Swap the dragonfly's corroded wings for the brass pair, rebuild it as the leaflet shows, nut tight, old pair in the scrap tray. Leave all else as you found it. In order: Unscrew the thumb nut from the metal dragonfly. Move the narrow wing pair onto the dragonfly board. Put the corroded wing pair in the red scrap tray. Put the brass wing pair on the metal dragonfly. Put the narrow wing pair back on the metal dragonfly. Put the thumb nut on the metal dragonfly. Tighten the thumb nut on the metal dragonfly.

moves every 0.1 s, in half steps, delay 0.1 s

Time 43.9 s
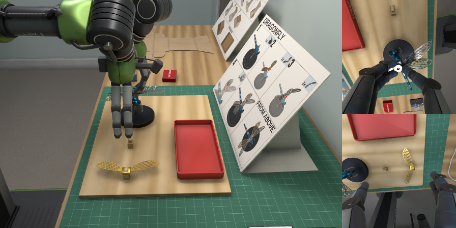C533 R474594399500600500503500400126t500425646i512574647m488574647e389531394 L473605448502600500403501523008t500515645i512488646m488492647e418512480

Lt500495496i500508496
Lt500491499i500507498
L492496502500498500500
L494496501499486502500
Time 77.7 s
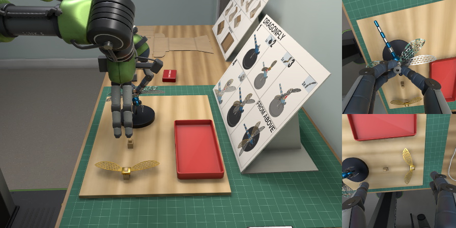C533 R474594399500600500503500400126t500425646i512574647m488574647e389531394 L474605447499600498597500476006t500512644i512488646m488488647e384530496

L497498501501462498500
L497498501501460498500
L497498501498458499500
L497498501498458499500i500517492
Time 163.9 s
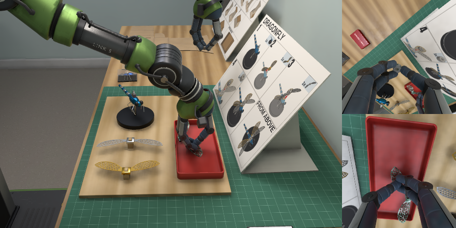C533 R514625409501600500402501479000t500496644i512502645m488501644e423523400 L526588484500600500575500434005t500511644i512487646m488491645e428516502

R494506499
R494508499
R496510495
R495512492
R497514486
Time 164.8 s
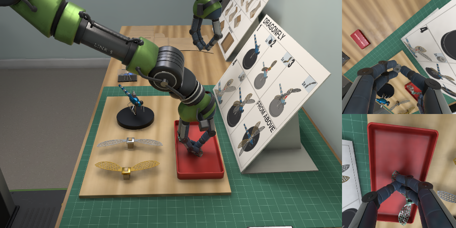C533 R515625407501600501402501478000t500497643i512502645m488501644e426521399 L526588484500600500575500434005t500511644i512487646m488491645e428516502

R495516474
R494514475
R493514477
R492514479
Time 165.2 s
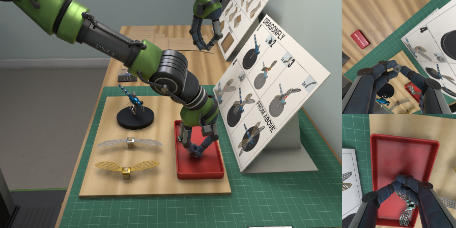C533 R516626403501600501402501478000t500497643i512502645m488501644e429519398 L526588484500600500575500434005t500511644i512487646m488491645e428516502

R492512483
R490512486
hold
hold
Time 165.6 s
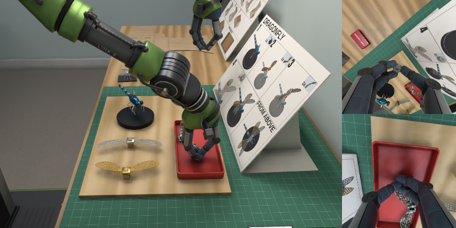C533 R517626401501600501402501479000t500497643i512502645m488501644e432517396 L526588484500600500575500434005t500511644i512487646m488491645e428516502

hold
Ri500492497
hold
R487508499
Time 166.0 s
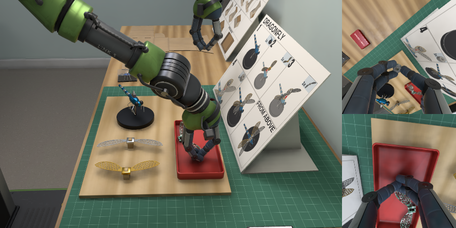C533 R517626400501600501402501479000t500497643i512502645m488501644e432516396 L526588484500600500575500434005t500511644i512487646m488491645e428516502

R486502500498500503500
R485494502
R483484504498500503500
R483476513498500503500
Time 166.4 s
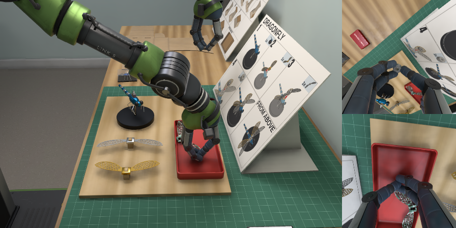C533 R516626400500600500402500479000t500496644i512502646m488501644e430518396 L526588484500600500575500434005t500511644i512487646m488491645e428516502

R481470523
R476470535
R474476542
R474482545
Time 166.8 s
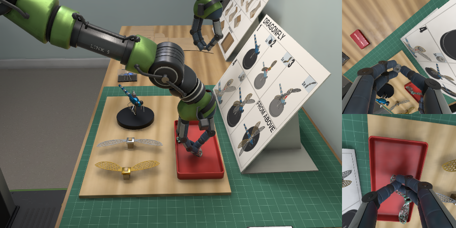C533 R513622404499600499402499479000t500496644i512502646m488502645e421525398 L526588483500600500575500434005t500511644i512487646m488491645e428517502

R476488546
R479492546
R479494546
R482494541
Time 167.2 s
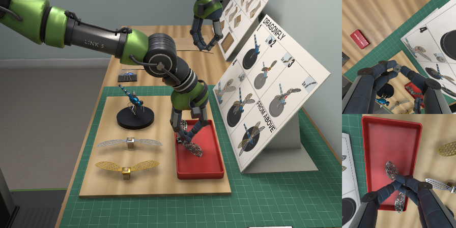C533 R510620412499600499402499479000t500496644i512502646m488502645e414528400 L526588484500600500575500434005t500511644i512487646m488491645e428516502

R483496534
R489498526500498500500
R493498515
hold
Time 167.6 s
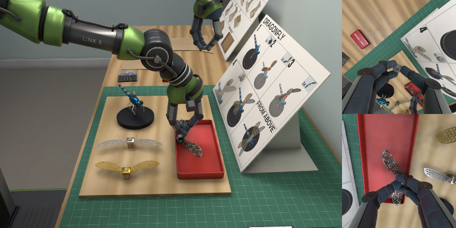C533 R507619418499600499402499478000t500496644i512502646m488502645e412529402 L526588484500600500575500434005t500511644i512487646m488491645e428516502

hold
Rt500505497i500495498m500496498
Rt500513497i500498500m500495500
Rt500527495i500498504m500498503
Rt500536491i500509509m500506509
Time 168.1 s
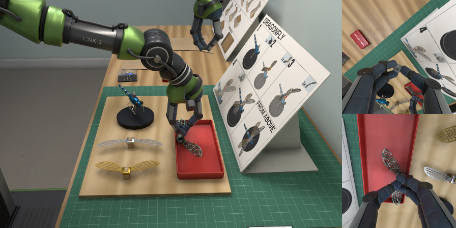C533 R507619418499600499403499478000t500498645i512504647m488503647e412529403 L526588483500600500575500434005t500511644i512487646m488491645e428516502

Rt500538486i500504506m500506507
Rt500531484m500499503
Rt500528482i500494500m500495500
Rt500516490i500498500m500497500
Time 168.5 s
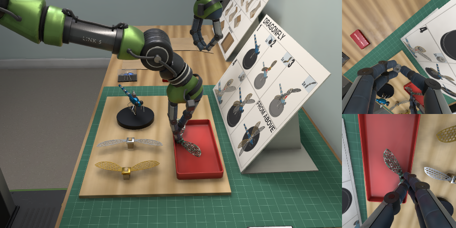C533 R507619418499600499403499478000t500518645i512519656m488518656e412529403 L526588484500600500575500434005t500511644i512487646m488491645e428516502

Rt500511493i500490496m500490496
Rt500500498i500485483m500485484
Rt500490501i500484465m500487466
Rt500482501i500492456m500494455
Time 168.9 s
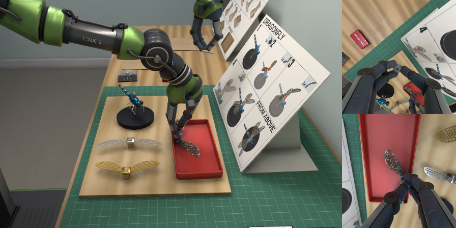C533 R507619418499600499403499478000t500519644i512516650m488515651e412529403 L526588484500600500575500434005t500511644i512487646m488491645e428516502

Rm500497463
Rt500481506i500501478m500501481
Rt500479512i500499488m500498485
Ri500499491m500498488
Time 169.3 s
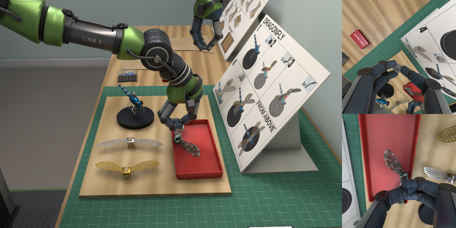C533 R507619418499600499403499478000t500526628i512513620m488514620e412529403 L526588484500600500575500434005t500511644i512487646m488491645e428516502

hold
R496500500
R491500499501500498500
R487502499t500477517
R482502498
R484504499501502498500
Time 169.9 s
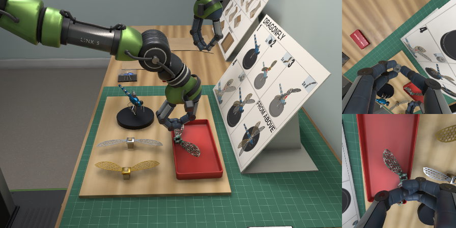C533 R506620418499600499403499478000t500526627i512514620m488514620e411530402 L526588484500600500575500434005t500511644i512487646m488491645e428516502

R487502499
hold
hold
hold
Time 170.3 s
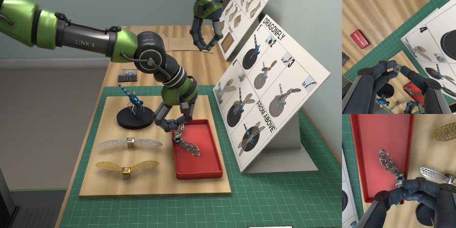C533 R504620418500600500402500479000t500526627i512514620m488514620e408531402 L526588484500600500575500434005t500511644i512487646m488491645e428516502

hold
Rt500492505
Rt500493505
hold
Rt500491508
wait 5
R497492501t500481513
R497488501
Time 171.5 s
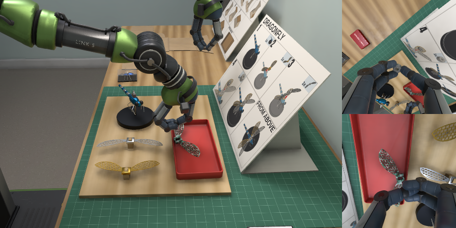C533 R504620418500600500402500479000t500527624i512514618m488514617e408531402 L526588484500600500575500434005t500511644i512487646m488491645e428516502

R498484499t500481514
R498484499t500480515
R498486499t500479516
hold
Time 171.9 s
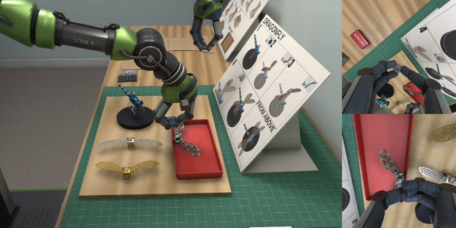C533 R504618417500600500402500479000t500525624i512512617m488512617e407532402 L526588484500600500575500434005t500511644i512487646m488491645e428516502

R497496501502500501500t500479516
hold
Rt500479516
Lt500486494i500518492
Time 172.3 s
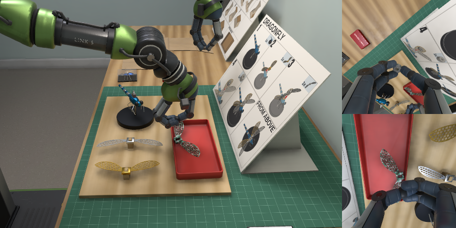C533 R504618418500600500402500479000t500524624i512512617m488512617e407532402 L526588484500600500575500434005t500511644i512487646m488491645e428516502

Ri500501499m500501498
Rt500459525i500511515m500509513
Rt500434529i500534529m500533529
Rt500414522i500552528m500552528 L497498501
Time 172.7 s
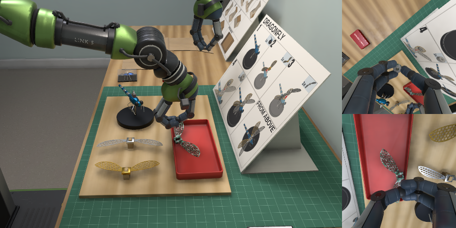C533 R504618418499600501402500479000t500520630i512511624m488510623e407532402 L526588484500600500575500434005t500511644i512487646m488492645e428516502

Rt500415515i500555520m500563519
Ri500544503m500548504
Rt500473493
Ri500510497m500507498
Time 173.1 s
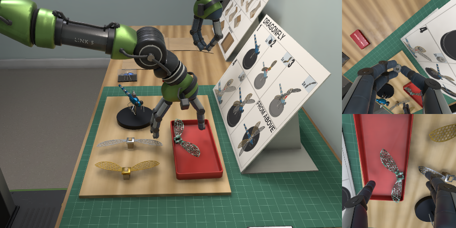C533 R504618418499600501402500479116t500435649i512568649m488570648e407532402 L526588484500600500575500434005t500511644i512487646m488492645e428516502

hold
R497498498500498500500i500502499
R492496495499494502500
R486496492497490505500
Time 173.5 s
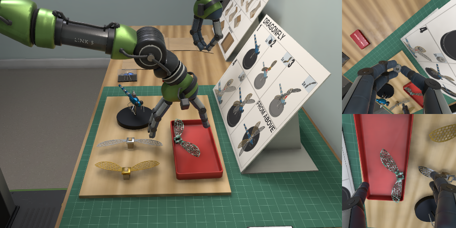C533 R504618417499600501402500478126t500426646i512574646m488574647e407532402 L526588484500600500575500434005t500511644i512487646m488492645e428516502

R481494488496486507500
R476494485496484507500
R472496485496480507500
R467498482495478508500
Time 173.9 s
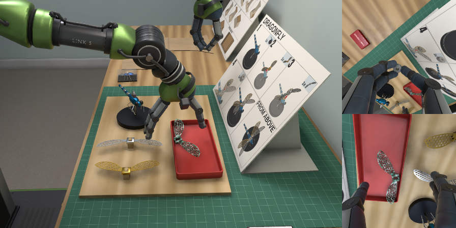C533 R501617415496600498405496470126t500425645i512574646m488574646e406532401 L526588484500600500575500434005t500511644i512487646m488492645e428516502

R465498481494476510500
R464500478495478511500
R464502478496478510500
R465506481496480510500
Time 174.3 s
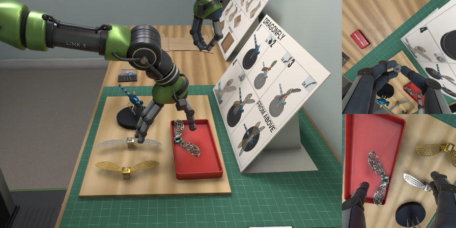C533 R496617412491599494410489458126t500425645i512574646m488574646e403533400 L526588484500600500575500434005t500511644i512487646m488492645e428516502

R468506483497480508500
R470506484496482507500
R473506486496486507500
R479506489497490505500
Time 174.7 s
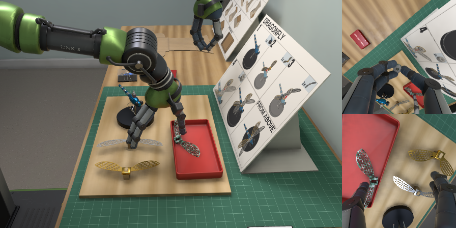C533 R491618409487599491416485449126t500425645i512574646m488574646e401534399 L526588484500600500575500434005t500511644i512487646m488492645e428516502

R487502494
hold
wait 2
R497502501 Lt500485493m500509496
R498506499
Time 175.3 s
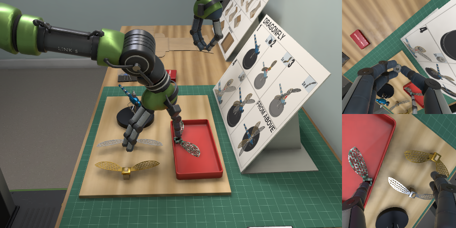C533 R489619408486598490418482446126t500425645i512574646m488574646e400534398 L526588484500600500575500434005t500511644i512487646m488492645e428516502

R498510499
R500508500
R499506502
hold
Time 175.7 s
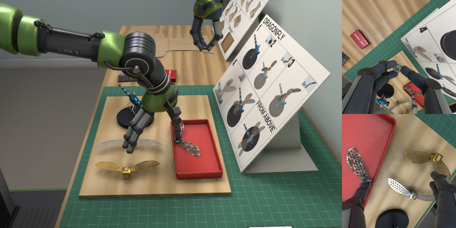C533 R489621407486598490418482446126t500425645i512574646m488574646e400534398 L526588484500600500575500434005t500511644i512487646m488492645e428516502

R498504499
R498504496t500499500
R500504493
R500504488
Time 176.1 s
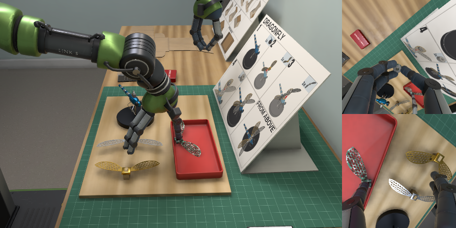C533 R489621407486599490418483446126t500425645i512574646m488574646e400534398 L526588484500600500575500434005t500511644i512487646m488492645e428516502

R502506485
R504506482
R505506480t500502501
R506506478
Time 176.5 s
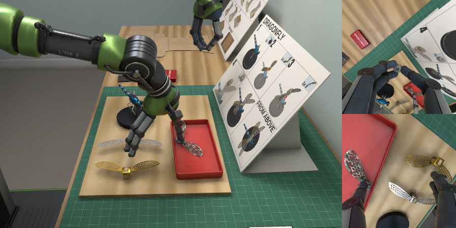C533 R490621405487599490418484446126t500423645i512574646m488574646e401534398 L526588484500600500575500434005t500511644i512487646m488492645e428516502

R506506478t500503501
R509506477
R508504479t500503501
R510502480t500501500
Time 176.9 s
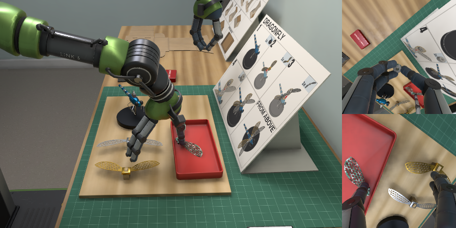C533 R492622402486599490418483446126t500425646i512574646m488574646e403533397 L526588484500600500575500434005t500511644i512487646m488492645e428516502

R504500486
R502500489
R501498494
hold
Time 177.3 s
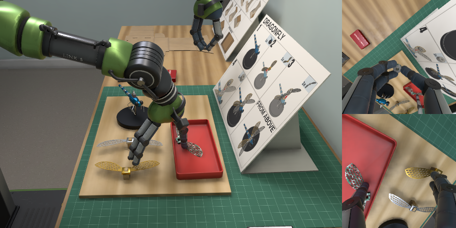C533 R493622399486599490418483446126t500426645i512574646m488574646e405532396 L526588484500600500575500434005t500511644i512487646m488492645e428516502

Rt500499500
hold
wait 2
R496496502
R496492502
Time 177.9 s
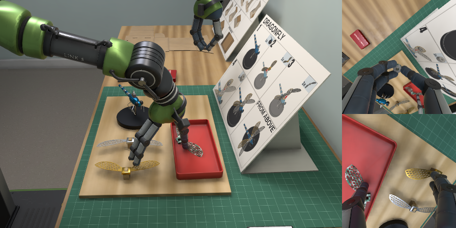C533 R493622399486598490418482446126t500425645i512574646m488574646e406532396 L526588484500600500575500434005t500511644i512487646m488492645e428516502

R495490504
R494488506
R493490512
R491490518
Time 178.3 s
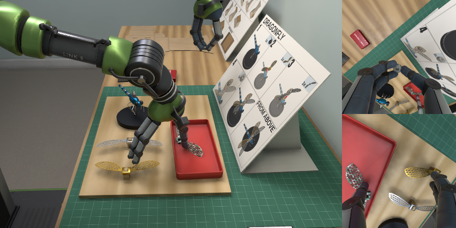C533 R493621400486598490418482446126t500425645i512574646m488574646e405533396 L526588484500600500575500434005t500511644i512487646m488492645e428516502

R490494524
R489494526
R489498526
R490498524
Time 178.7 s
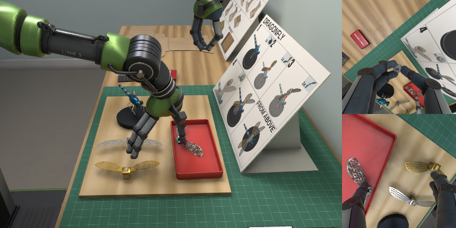C533 R491620403486598490418482446126t500425645i512574646m488574646e403533397 L526588484500600500575500434005t500511644i512487646m488492645e428516502

R492502524
R493506519
R494510513
R496510507 Lt500484493m500508497
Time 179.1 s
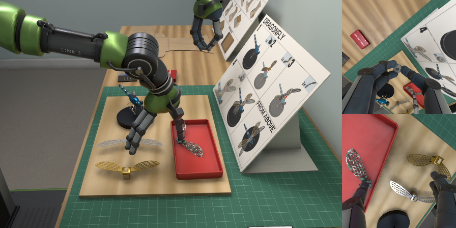C533 R490621407486598490418482446126t500425645i512574646m488574646e402534398 L526588484500600500575500434005t500511644i512487646m488492645e428516502

R496512502
R494514501
R494514501t500501500
hold
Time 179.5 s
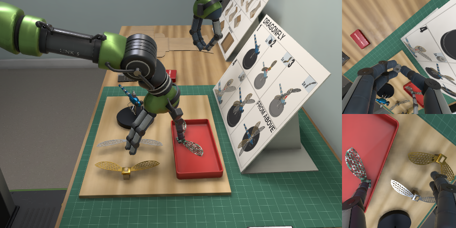C533 R490621407488599491417485446126t500424645i512574646m488574646e402534398 L526588483500600500575500434005t500511644i512487646m488491645e428516502

hold
hold
R496510500t500500501
R494508499
R496506495
